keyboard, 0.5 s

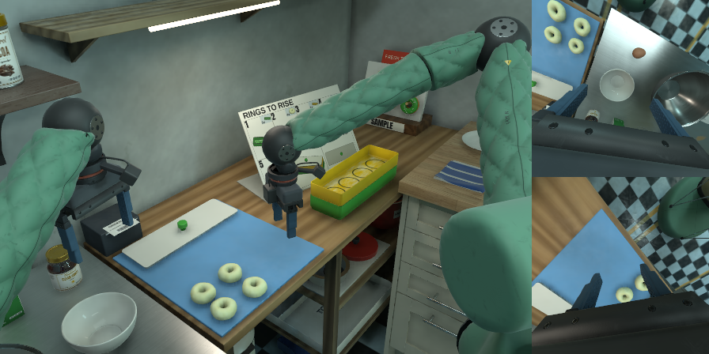R 20 624 900, 0 100 1, 38 0 -93, 68. L -306 463 649, 0 100 0, -48 0 -88, 110. Base. Camera 759, -2 48 88, 100 4 0

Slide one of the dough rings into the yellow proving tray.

R> a49 f21 s58 e8 z3
